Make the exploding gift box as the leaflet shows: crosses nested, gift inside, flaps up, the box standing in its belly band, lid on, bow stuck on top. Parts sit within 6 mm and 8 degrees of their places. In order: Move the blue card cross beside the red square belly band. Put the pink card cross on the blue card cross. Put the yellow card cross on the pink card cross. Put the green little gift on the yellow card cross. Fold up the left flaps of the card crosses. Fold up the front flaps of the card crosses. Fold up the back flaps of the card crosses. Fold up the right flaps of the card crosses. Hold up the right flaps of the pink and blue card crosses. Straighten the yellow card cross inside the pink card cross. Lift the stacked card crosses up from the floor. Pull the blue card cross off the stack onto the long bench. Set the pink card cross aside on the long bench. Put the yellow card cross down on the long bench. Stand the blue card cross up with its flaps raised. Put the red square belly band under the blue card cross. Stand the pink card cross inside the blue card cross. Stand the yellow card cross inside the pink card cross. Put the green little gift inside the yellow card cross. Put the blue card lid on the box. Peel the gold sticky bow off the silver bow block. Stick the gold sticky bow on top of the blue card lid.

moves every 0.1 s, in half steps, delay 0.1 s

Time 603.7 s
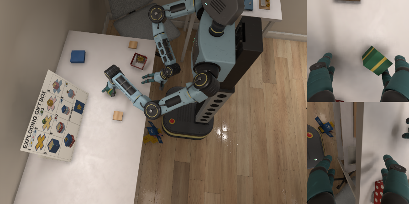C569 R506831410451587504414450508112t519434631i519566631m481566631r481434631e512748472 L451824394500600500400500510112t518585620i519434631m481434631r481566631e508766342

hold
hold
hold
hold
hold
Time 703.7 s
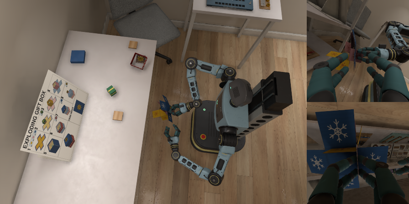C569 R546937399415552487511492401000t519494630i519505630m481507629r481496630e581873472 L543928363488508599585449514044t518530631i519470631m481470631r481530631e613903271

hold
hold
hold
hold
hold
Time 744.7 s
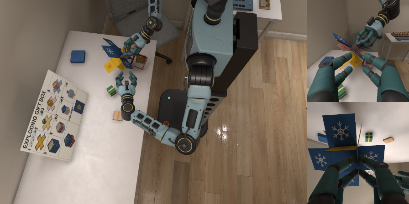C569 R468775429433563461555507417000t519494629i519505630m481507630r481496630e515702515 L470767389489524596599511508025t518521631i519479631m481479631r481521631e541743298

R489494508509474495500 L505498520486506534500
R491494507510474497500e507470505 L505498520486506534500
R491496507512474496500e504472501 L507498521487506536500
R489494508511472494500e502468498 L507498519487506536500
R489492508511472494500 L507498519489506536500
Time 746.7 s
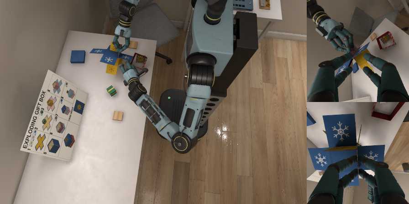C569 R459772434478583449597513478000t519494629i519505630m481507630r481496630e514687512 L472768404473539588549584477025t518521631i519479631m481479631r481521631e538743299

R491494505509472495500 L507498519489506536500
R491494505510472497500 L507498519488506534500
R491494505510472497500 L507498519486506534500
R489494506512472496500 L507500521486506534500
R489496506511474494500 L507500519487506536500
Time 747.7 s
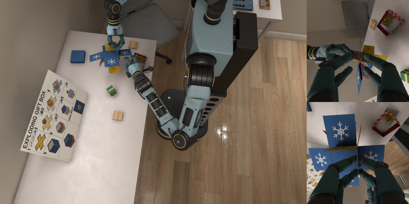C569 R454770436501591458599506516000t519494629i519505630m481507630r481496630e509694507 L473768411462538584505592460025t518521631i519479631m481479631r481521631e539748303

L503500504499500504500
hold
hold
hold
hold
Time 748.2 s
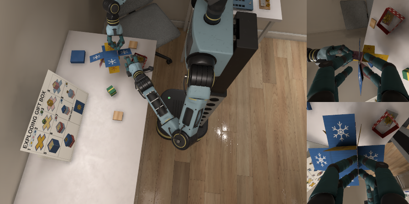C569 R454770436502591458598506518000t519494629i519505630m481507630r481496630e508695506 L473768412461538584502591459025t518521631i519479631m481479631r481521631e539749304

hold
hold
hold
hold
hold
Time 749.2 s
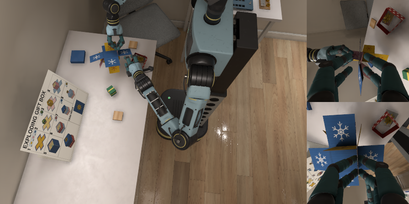C569 R454770436502591458598506518000t519494629i519505630m481507630r481496630e508695506 L473768411461538584502591459025t518521631i519479631m481479631r481521631e539749304

hold
hold
hold
hold
hold
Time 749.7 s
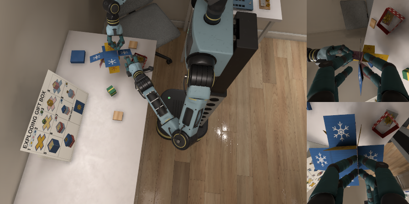C569 R454770436502591458598506518000t519494629i519505630m481507630r481496630e508695506 L473768411461538584502591459025t518521631i519479631m481479631r481521631e539749304

hold
hold
hold
hold
hold
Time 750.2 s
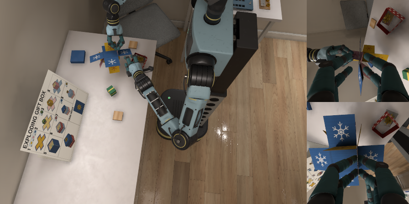C569 R454770436502591458598506518000t519494629i519505630m481507630r481496630e508695506 L473768411461538584502591459025t518521631i519479631m481479631r481521631e539749304

hold
L499504510498500500500t500499500i500501500m500502500r500498500
L497510521494498503500t500494498i500509497m500509497r500491497
R502498502 L493516535492496503500t500497500i500503500m500502500r500497500
L490522546488496504500t500494498i500509497m500509497r500491497
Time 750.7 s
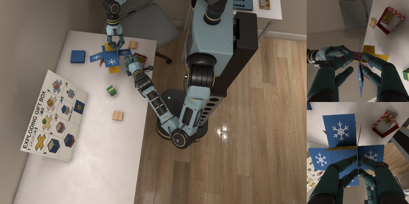C569 R454770436502591458598506518000t519494629i519505630m481507630r481496630e508695506 L473769413460539583502591458018t518518630i519483630m481483630r481517630e539751305

L485526553488494504500t500501501i500498501m500498501r500502501
L483528555488494504500
L481528553490496503500i500496502
L481526551
L480524545
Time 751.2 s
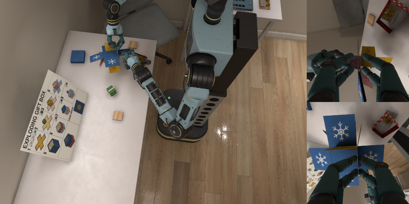C569 R454770436502591458598506518000t519494629i519505630m481507630r481496630e508694506 L469775424456544578501587451019t518518631i519483631m481483631r481517631e537760318

L481520541
L486516532
L491512523
L496506513
hold
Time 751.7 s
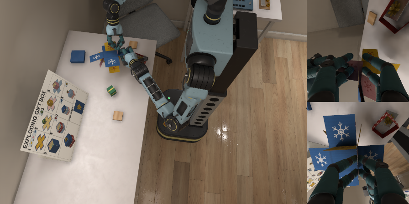C569 R454770436502591458598506518000t519494629i519505630m481507630r481496630e508694506 L465779431456545578501587451020t518518631i519482631m481482631r481517631e534763327

hold
Rt500517491i500470478
hold
hold
hold
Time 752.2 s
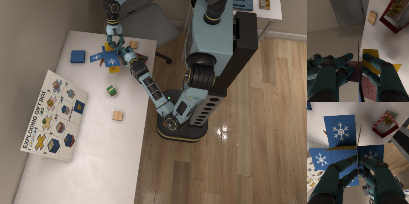C569 R454770436502591458598506518000t518494629i519505630m481507630r481496630e508694506 L465779432456545578501587451020t518518631i519482631m481482631r481517631e533764328

Lt500495500i500505500m500504500r500496500
hold
Lt500495500i500505500m500504500r500496500
Lt500495500i500505500m500504500r500496500
Lt500495500i500505500m500504500r500496500
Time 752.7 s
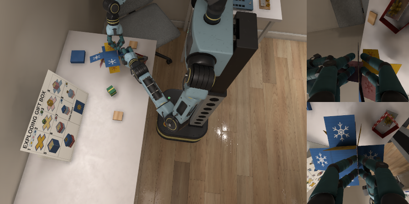C569 R454770436502591458598506518000t518494629i519505630m481507630r481496630e508694506 L465779432456545578501587451010t518513631i519487631m481486631r481514631e533764328

Lt500495500i500505500m500504500r500496500
Lt500495500i500505500m500504500r500496500
Lt500500499i500505500m500504500r500496500
Lt500501500i500504500m500504500r500496500
Li500500499m500504500r500501500
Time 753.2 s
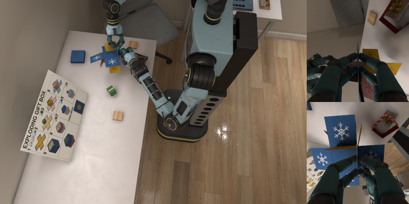C569 R454770436502591458598506518000t518494629i519505630m481507630r481496630e508694506 L465779432456545578501587451000t518508631i519493632m481492631r481509631e533764327

Lt500491497i500512494m500510496r500489495
Lt500483492i500524486m500520488r500477487
Lt500477486i500532477m500529478r500468478
hold
Lt500479487m500527480r500470479
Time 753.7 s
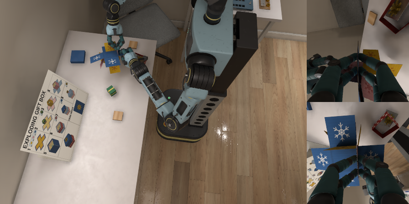C569 R454770436502591458598506518000t518494630i519505630m481507630r481496630e508694506 L465779432456545578501587451000t518506630i519495631m481496630r481507630e533764328

Lt500480488i500531478
Li500532477r500470480
R504500499t500512494i500479488m500481489r500519489
Rt500503499i500495498m500495498r500505498
Rt500499500i500502500m500502500r500499500
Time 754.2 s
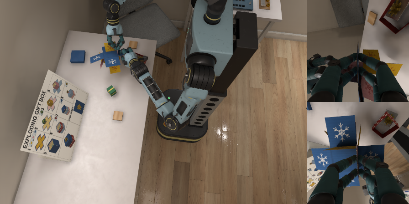C569 R454770436502591458598506518000t518493630i519505630m481507630r481495630e508694506 L465779432456545578501587451000t519505630i519495631m481496630r481507630e533764328

Rt500497500i500504500m500504500r500497500
Rt500494500i500508500m500507500r500492500
Rt500485500i500517500m500516500r500483500
Ri500514500m500512501
Ri500510500r500490500
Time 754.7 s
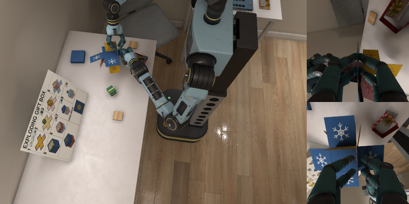C569 R454770436502591458598506518018t518482630i519517630m481516630r481484631e508694506 L465779432456545578501587451000t519505630i519495631m481496630r481506630e533764328

Rt500497501i500504501m500507502
Rm500508502
Rm500509502
Rm500510502
R502496502m500510503
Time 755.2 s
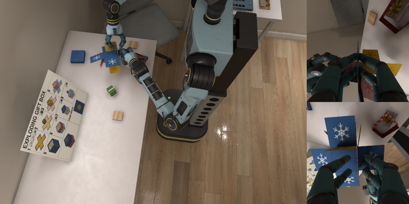C569 R454770436502591458598506518030t518477631i519523631m481519630r481477631e508694506 L465779432456544578501587451000t519505630i519495631m481496630r481506630e534764327

R503484506m500511503
R502466514m500511503
R501444524m500510502e512474513
R501430534502502500500m500502500
R504426542500504500500m500496499
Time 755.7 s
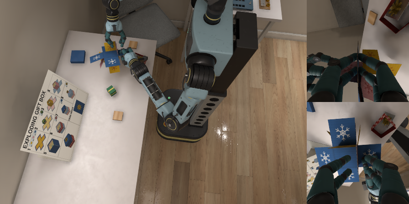C569 R454764439502591458598507518030t518477631i519523631m481529633r481477631e510693508 L465779432456545578501587451000t519505630i519495631m481496630r481506630e533764327

R511436549500510502500m500494499
R518456558501520504500m500495499
R527474563503528504500e555478551
R531486566503534506500 Li500532476r500471481
R535490568503536506500
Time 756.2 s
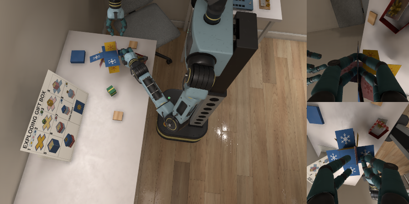C569 R456754450495591459599509506030t518477631i519523631m481524632r481477631e518687516 L465779432456545578501587451000t519505630i519495631m481495630r481506630e533764327

R535492566503538506500
R535494566501538506500
R535494566503536506500
R535494566503536506500
R535492566503536506500
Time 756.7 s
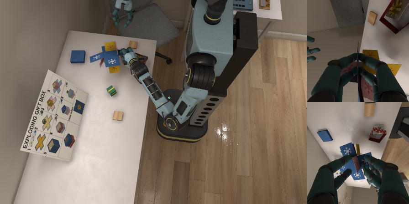C569 R463753464479591464597514480030t518477631i519523631m481524631r481477631e533686527 L465779432456545578501587451000t519505630i519495631m481495630r481506630e533764327

R537492564503536506500
R535494564501536506500e577538534
R533494562503536506500 Le505502503
R530496556503534506500 Lt500481489i500533475
R525496547503530506500
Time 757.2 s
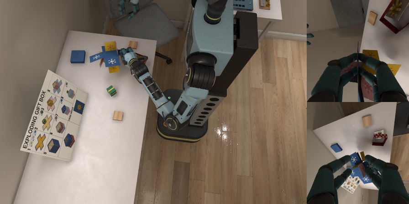C569 R469751478467590472588518456030t518477631i519523631m481524631r481477631e550692535 L465779432456545578501587451000t519505630i519495631m481495630r481506630e533763328

R519498536503522504500
R513498524502514502500
R508500513502508500500
R505498505500504500500
hold
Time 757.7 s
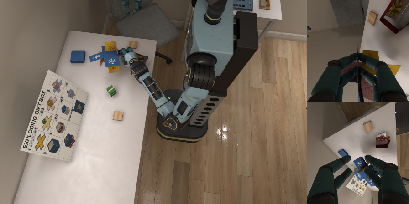C569 R472751485462590477581521445030t518477631i519523631m481524631r481477631e559697537 L465779432456545578501587451000t519505630i519495631m481496630r481506630e534764328

hold
hold
hold
hold
R501498496
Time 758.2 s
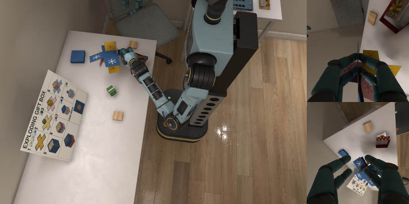C569 R472751485462589477581521444030t518477631i519523631m481524631r481477631e559697537 L465779432456545578501587451000t519505630i519495631m481496630r481506630e534764328

hold
R501498496
hold
hold
hold
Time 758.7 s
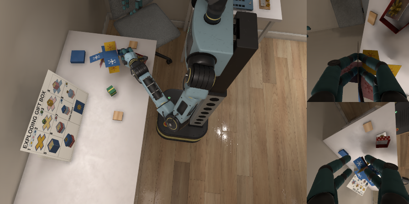C569 R472751485462589477581521444030t518477631i519523631m481524631r481477631e559697537 L465779432456545578501587451000t519505630i519495631m481496630r481506630e534764328

hold
hold
hold
hold
hold
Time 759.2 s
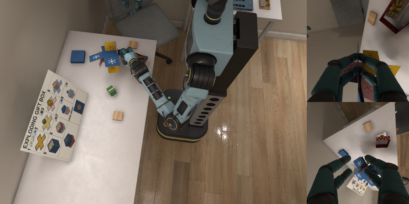C569 R472751485462589477581521444030t518477631i519523631m481524631r481477631e559697537 L465779432456545578501587451000t519506630i519495631m481496630r481506630e534764328

hold
hold
hold
Li500533474m500527481
hold
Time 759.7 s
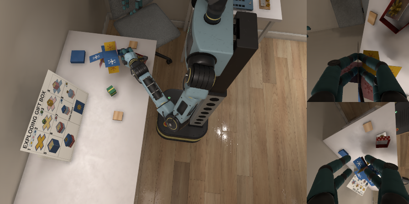C569 R472751485462589477581521444030t518477631i519523631m481524631r481477631e559697537 L465779432456545578501587451000t519506630i519495630m481496630r481506630e534764328

hold
hold
hold
hold
hold
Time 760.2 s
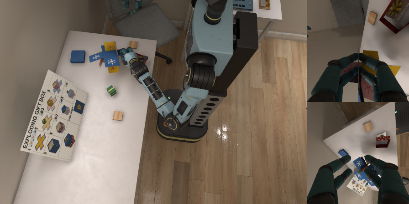C569 R472751485462589477581521444030t518477631i519523631m481524631r481477631e559697537 L465779432456545578501587451000t519506630i519495630m481496630r481506630e534764328

hold
hold
hold
hold
hold
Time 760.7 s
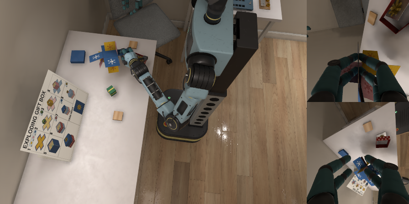C569 R472751485462589477581521444030t518477631i519523631m481524631r481477631e559697537 L465779432456545578501587451000t519506630i519495630m481496630r481506630e534764328

hold
hold
hold
hold
hold
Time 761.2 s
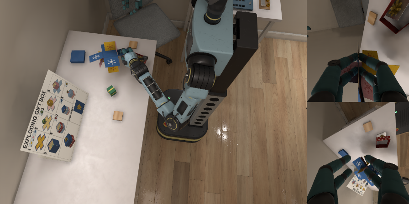C569 R472751485462589477581521444030t518477631i519523631m481524631r481477631e559697537 L465779432456545578501587451000t519506630i519495630m481496630r481506630e534764328

hold
hold
hold
hold
hold
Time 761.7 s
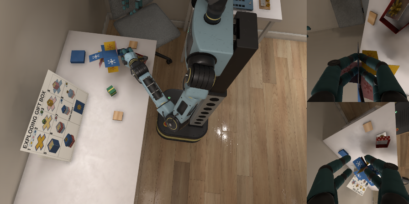C569 R472751485462589477581521444030t518477631i519523631m481524631r481477631e559697537 L465779432456545578501587451000t519506630i519496630m481496630r481506630e534764328

hold
hold
hold
hold
hold
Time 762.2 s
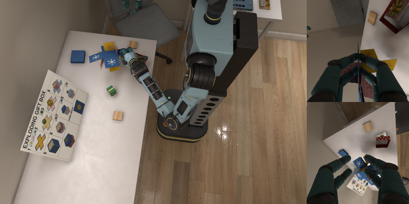C569 R472751485462589477581521444030t518477631i519523631m481524631r481477631e559697537 L465779432456545578501587451000t519506630i519496630m481496630r481506630e534764328

hold
hold
hold
hold
hold
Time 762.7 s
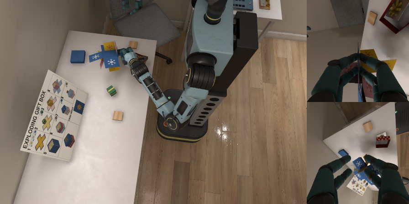C569 R472751485462589477581521444030t518477631i519523631m481524631r481477631e559697537 L465779432456545578501587451000t519506630i519496630m481496630r481506630e534764328

hold
hold
hold
hold
hold
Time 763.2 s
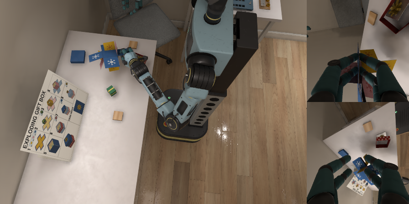C569 R472751485462589477581521444030t518477631i519523631m481524631r481477631e559697537 L465779432456545578501587451000t519506630i519496630m481496630r481506630e534764328

hold
hold
hold
hold
hold
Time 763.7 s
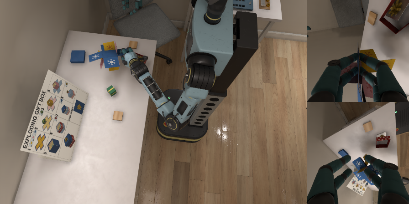C569 R472751485462589477581521444030t518477631i519523631m481524631r481477631e559697537 L465779432456545578501587451000t519506630i519496630m481496630r481506630e534764328

hold
hold
hold
hold
hold
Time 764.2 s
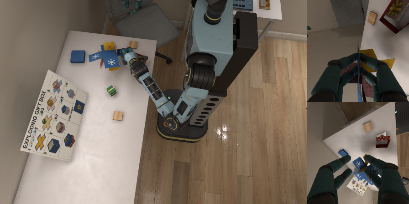C569 R472751485462589477581521444030t518477631i519523631m481524631r481477631e559697537 L465779432456545578501587451000t519506630i519496630m481496629r481506630e534764328

hold
hold
hold
Lm501526482r501471480
hold
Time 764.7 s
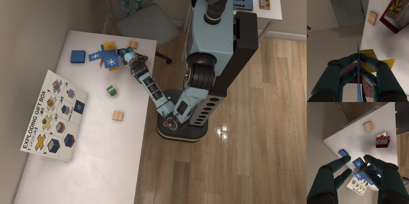C569 R472751485462589477581521444030t518477631i519523631m481524631r481477631e559697537 L465779432456545578501587451000t519506630i519496630m481496629r481506630e534764328

hold
hold
hold
hold
hold
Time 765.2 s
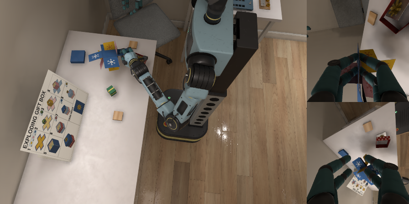C569 R472751485462589477581521444030t518477631i519523631m481524631r481477631e559697537 L465779432456545578501587451000t519506630i519496630m481496629r481506630e534764328

hold
hold
hold
hold
hold
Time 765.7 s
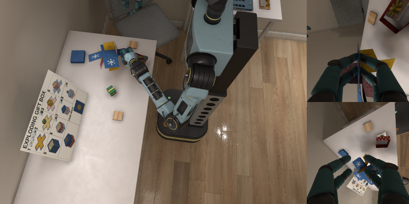C569 R472751485462589477581521444030t518477631i519523631m481524631r481477631e559697537 L465779432456545578501587451000t519506630i519496630m481496630r481506630e534764328

hold
hold
hold
hold
hold
